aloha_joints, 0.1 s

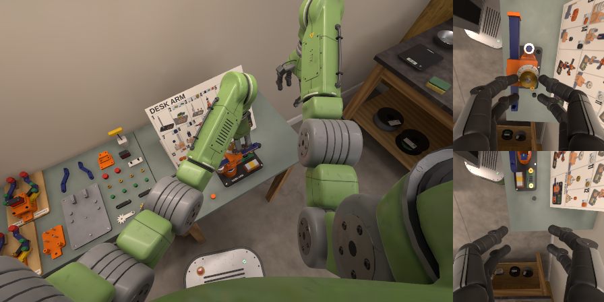R joints 14 13 79 22 118 149 85, 567 -325 338, 0 -1 -100, 94 33 0, 66, tips 19 -41 146, 18 41 147, -18 41 146, -18 -41 146. L joints -38 15 45 49 127 139 7, 484 -118 224, 0 0 -100, 93 37 0, 33, tips 19 24 147, 18 -24 147, -18 -24 147, -18 24 147. Torso joints 842. Base. Camera 99 -15 871, 48 -9 -87, -19 -98 0
[-0.666, 0.263, 0.781, 0.855, 2.212, 2.425, 0.118, 0.26, 0.019, 0.024, 0.147, 0.018, -0.024, 0.147, -0.018, -0.024, 0.147, -0.018, 0.024, 0.147, 0.250, 0.221, 1.372, 0.386, 2.068, 2.598, 1.489, 0.52, 0.019, -0.041, 0.146, 0.018, 0.041, 0.147, -0.018, 0.041, 0.146, -0.018, -0.041, 0.146, 0.842, 0.000, 0.000, 0.000]

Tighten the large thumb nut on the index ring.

[-0.652, 0.304, 0.686, 0.932, 2.172, 2.470, 0.599, 0.26, 0.019, 0.024, 0.147, 0.018, -0.024, 0.147, -0.018, -0.024, 0.147, -0.018, 0.024, 0.147, 0.250, 0.220, 1.373, 0.386, 2.068, 2.599, 1.488, 0.53, 0.019, -0.041, 0.146, 0.018, 0.041, 0.147, -0.018, 0.041, 0.146, -0.018, -0.041, 0.146, 0.842, 0.000, 0.000, 0.000]
